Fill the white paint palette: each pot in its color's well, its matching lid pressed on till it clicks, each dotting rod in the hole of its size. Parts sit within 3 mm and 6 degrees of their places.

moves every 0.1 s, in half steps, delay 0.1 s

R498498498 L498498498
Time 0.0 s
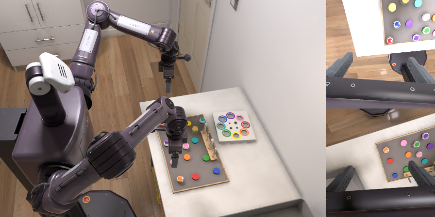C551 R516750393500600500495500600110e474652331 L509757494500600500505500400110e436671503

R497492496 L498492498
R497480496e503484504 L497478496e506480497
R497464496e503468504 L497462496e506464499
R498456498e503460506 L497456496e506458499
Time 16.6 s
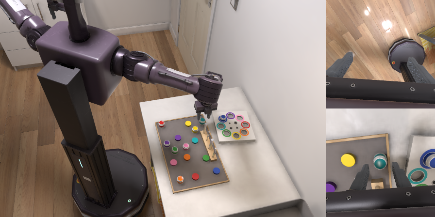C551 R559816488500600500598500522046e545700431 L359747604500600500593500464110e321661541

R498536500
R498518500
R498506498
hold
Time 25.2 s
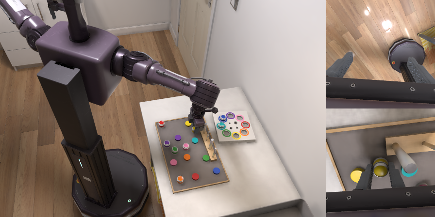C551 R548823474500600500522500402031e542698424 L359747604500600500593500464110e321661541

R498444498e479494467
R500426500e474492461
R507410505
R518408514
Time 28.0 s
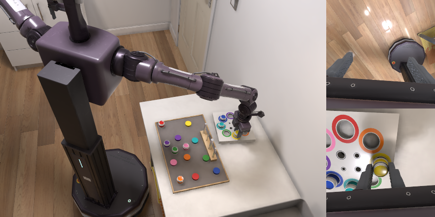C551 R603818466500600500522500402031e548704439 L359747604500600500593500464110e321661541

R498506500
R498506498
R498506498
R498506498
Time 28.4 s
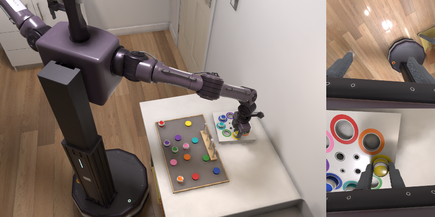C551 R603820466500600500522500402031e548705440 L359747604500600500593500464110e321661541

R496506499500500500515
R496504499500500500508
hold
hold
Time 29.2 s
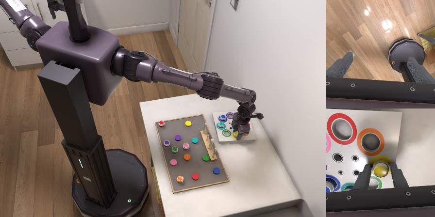C551 R603822466500600500522500402039e548706441 L359747604500600500593500464110e321661541

hold
R498484500
R498466498
R492444497
R481426497500500498507
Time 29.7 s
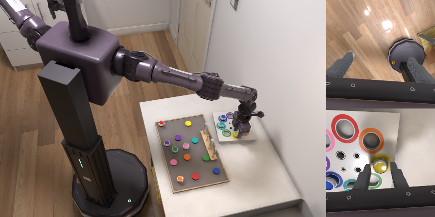C551 R603817466500600500522500402039e548704439 L359747604500600500593500464110e321661541

R462418489
R443420482
R426438474e459480425
R411458470e451486422
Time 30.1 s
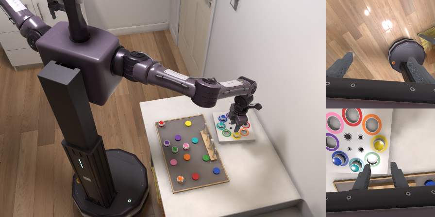C551 R593800463501600500522499402045e542697425 L359747604500600500593500464110e321661541

R403478469e448486429
R398492466
R397500468
R399500468
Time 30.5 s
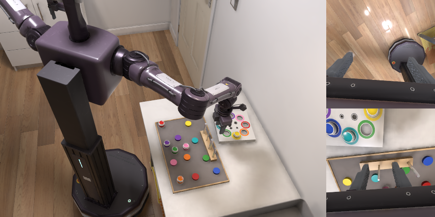C551 R572796456501600499522499402046e530693408 L359747604500600500593500464110e321660541

R399500468e441486454
R398502466e437490456
R400502465
R401504467
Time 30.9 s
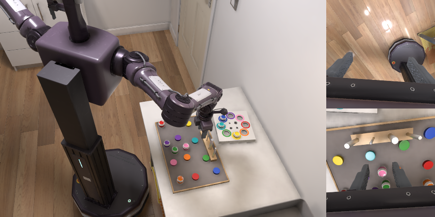C551 R550797450501600499522499402046e516690397 L359747604500600500593500464110e321661541

R401512467e444466477
R405522469e467450497
R417540473e504446516
R432556477e541462531
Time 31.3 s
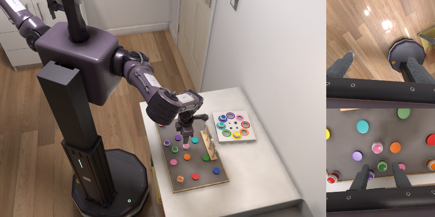C551 R528801443501600499522499402046e505682393 L358747604500600500593500464110e321661541

R457560484e562486538
R480554489e564504538
R493542495e548514528
R498528498
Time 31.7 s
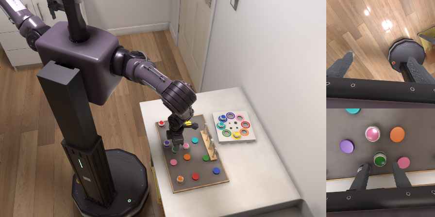C551 R520813440500600499522499402046e517678401 L359747604500600500593500464110e321661541

R500514498
hold
hold
hold
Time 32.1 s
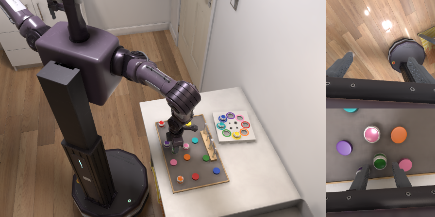C551 R520816440500600500522499402046e521680403 L359747604500600500593500464110e321661541

hold
hold
R500500498
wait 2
R500522500
R500542500500500500476e542530526
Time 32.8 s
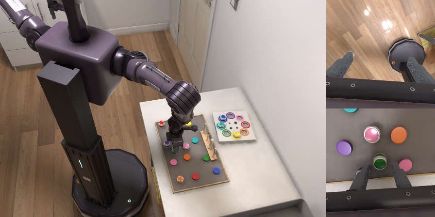C551 R520816440501600500522499402046e521680403 L358747604500600500593500464110e321661541

R502536500e543522532
R502520498e527508522
hold
hold
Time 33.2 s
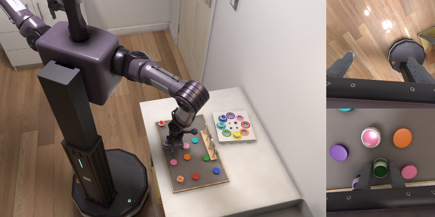C551 R521823441500600499522499402031e528685408 L359747604500600500593500464110e321660541

hold
hold
hold
hold
R500486500e498482500
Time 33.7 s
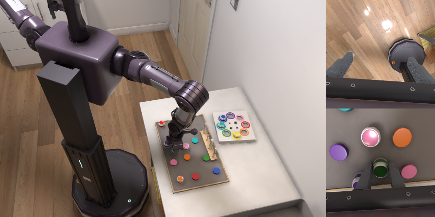C551 R521823440500600499522499402031e528685408 L358747604500600500593500464110e321661541

R500466500e492466503
R502442502e470448488
R511422507
R528410514502500500500
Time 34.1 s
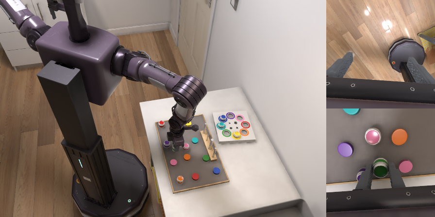C551 R522814441500600500522499402031e525678407 L359747604500600500593500464110e321661541

R545408520500498502500
R566424527500494502500
R585446533500492500500e501496504
R600468538500494500500e528518510
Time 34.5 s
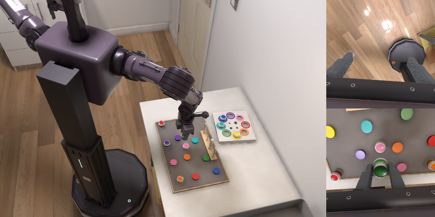C551 R533796446500600500525500403031e515666405 L358747604500600500593500464110e321660541

R605486540500494500500e547530522
R605496540500492500500e554534529
R604500538500492500500e555536533
R602500538500492498500e554536537
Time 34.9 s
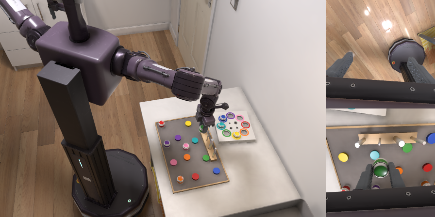C551 R556793455499600500530500405031e524671409 L359747604500600500593500464110e321661541

R599502541500492498500e554544543
R597514541500492498500
R594530537500492498500
R577554532500494500500
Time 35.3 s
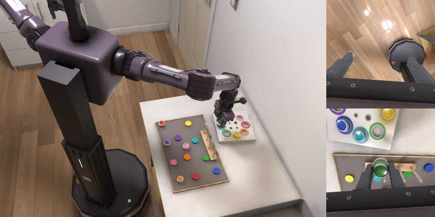C551 R576794463500600500535500406031e536681418 L359747604500600500593500464110e321661541

R558572526
R535574517500498498500
R515566506
R502550500
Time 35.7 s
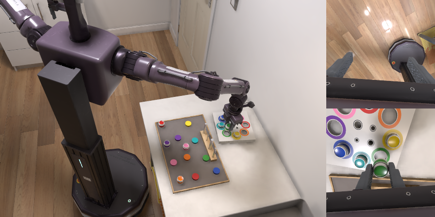C551 R590811470499600500538500408031e545694430 L359747604500600500593500464110e321661541

R498532498
R496514499
hold
hold
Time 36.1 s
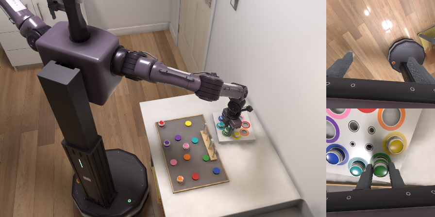C551 R590817470500600500538500408031e546699433 L359747604500600500593500464110e321661541

R498498498
hold
hold
hold
R496496499
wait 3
R498500500
R500504500
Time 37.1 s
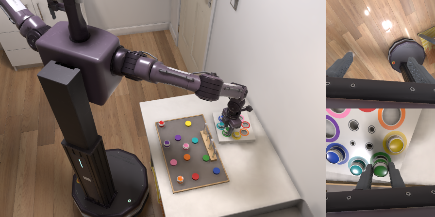C551 R590817470500600500538500408031e546699433 L359747604500600500593500464110e321661541

R500506500
R498506500
R498506500
R500508498
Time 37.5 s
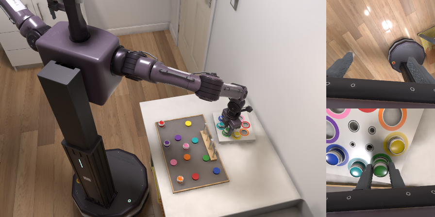C551 R590818470500600500538500408031e546700434 L359747604500600500593500464110e321661541

R499508496
R498508498
R498506498
R498506498
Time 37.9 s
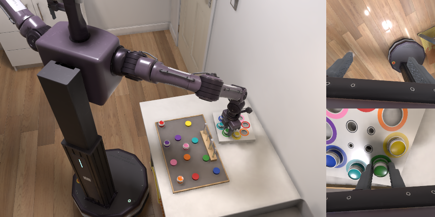C551 R590820470500600500538500408031e547701435 L359747604500600500593500464110e321661541

R497504496500500498515
R497502496500500498508
R500498498502500500500
hold
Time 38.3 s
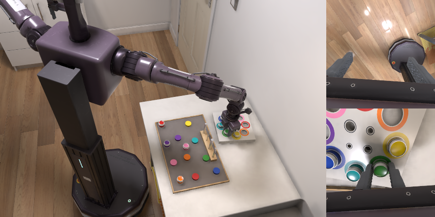C551 R590822470500600499538499408031e547701435 L359747604500600500593500464110e321661541

hold
hold
hold
hold
hold
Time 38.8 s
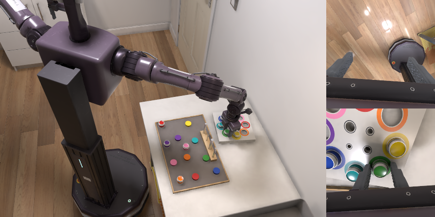C551 R591822470500600500538500408039e547701435 L359747604500600500593500464110e321661541

hold
R496482499
R494462499
R487438496500502500500
R477420491500508500507
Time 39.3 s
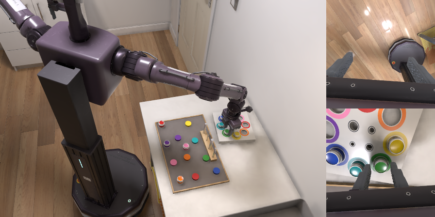C551 R590816470500600500538500408039e546699433 L359747604500600500593500464110e321661541

R459416483500518500500
R442426476500528500500e467448450
R431448471500536500500
R429468470500538502500
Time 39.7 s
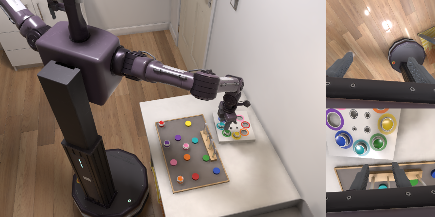C551 R580800466501600500522500403046e540686423 L359747604500600500593500464110e321661541

R429482470500538502500
R431490469500538500500
R433496471500538500500
R433500471500538502500
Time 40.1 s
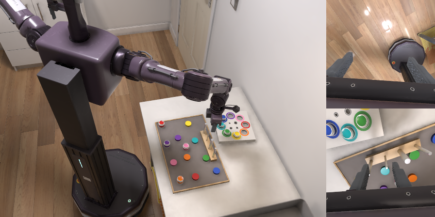C551 R565796459501600500493500400046e532678414 L359747604500600500593500464110e321661541

R433502469500538502500
R433504469500538500500e468490472
R433512469500538500500
R433520471500538500500
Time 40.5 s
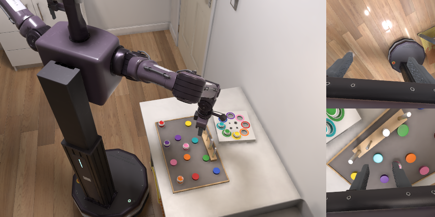C551 R551797453501600500464500407046e525674409 L359747604500600500593500464110e321661541

R435534471500536500500
R440546472500532500500
R455556480500520502500
R472562488500510502500
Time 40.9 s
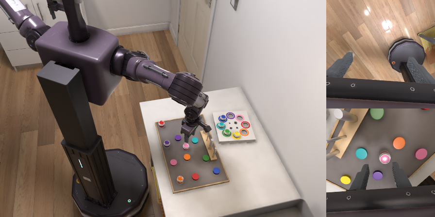C551 R537806447500600500441500419046e522674406 L358747604500600500593500464110e321661541

R489550493e528534514
R497534496
R500516498
hold
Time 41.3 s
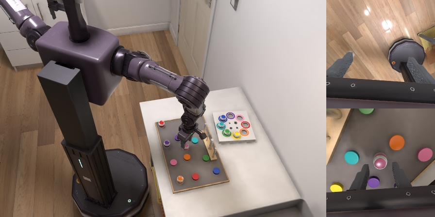C551 R535816446500600500439499421046e528680409 L359747604500600500593500464110e321661541

hold
hold
R502522500
R504542499500500500476
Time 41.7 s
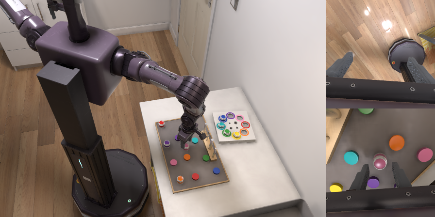C551 R535816446500600500439500421046e528681409 L358747604500600500593500464110e321661541

R504534499
R500516498
R498506498
hold
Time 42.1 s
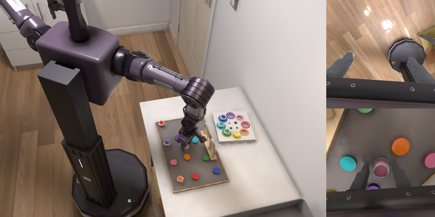C551 R535823446499600499439499421041e533685413 L359747604500600500593500464110e321661541

hold
hold
hold
hold
hold
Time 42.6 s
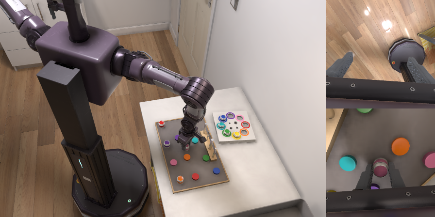C551 R535823446500600499439499421031e533685413 L359747604500600500593500464110e321661541

R500482498
R501466504
R507452523
R517446546e486492486
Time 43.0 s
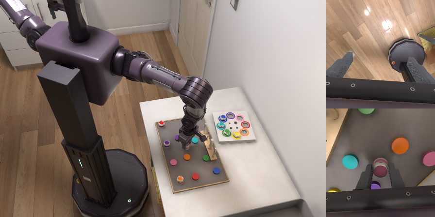C551 R536819447500600500439500421031e531683412 L359747604500600500593500464110e321661541

R530456569e506512503
R542472587e529530522
R555486593500500500500e541540537
R567494590e545546548
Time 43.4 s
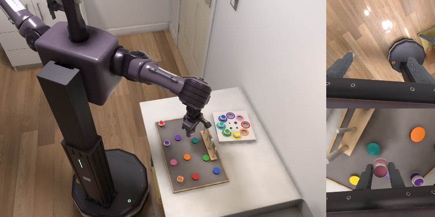C551 R542810461500600500439500421031e532685412 L358747604500600500593500464110e321661541

R572498585
R578500580
R582500569
R589498562
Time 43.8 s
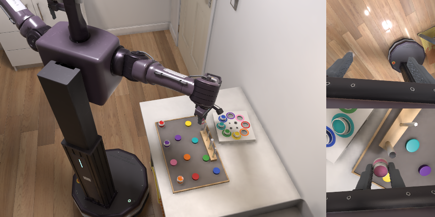C551 R558810481499600500439499421031e542694424 L359747604500600500593500464110e321661541

R596498551
R601498542
R603498532
R604498524
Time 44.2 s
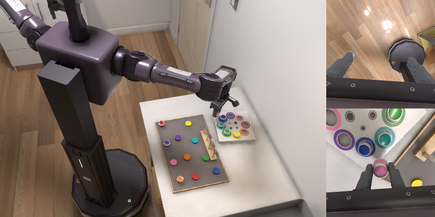C551 R580810493499600500439499421031e548702437 L359747604500600500593500464110e321661541

R603502514
R598508507e509526594
R583516501
R568520497
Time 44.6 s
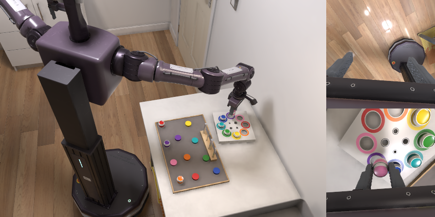C551 R602811496498600500439499421031e550709455 L359747604500600500593500464110e321661541

R537526493
R515522494e492518544
R503512495e495508519
Re495506509
